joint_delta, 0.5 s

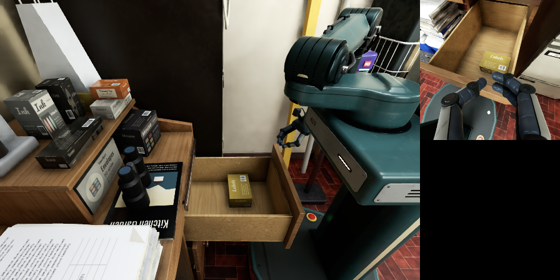R joints 15 119 72 103 24 55 -88, 162 -182 256, 73 27 -63, 36 -93 1, 7, tips 0 -12 119, 10 9 121, -10 9 121. Torso joints 644. Camera 401 395 709, 4 -80 -60, -100 -2 -3

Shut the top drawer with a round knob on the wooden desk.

R636456685306400502501508t500497503i500505502m500505502
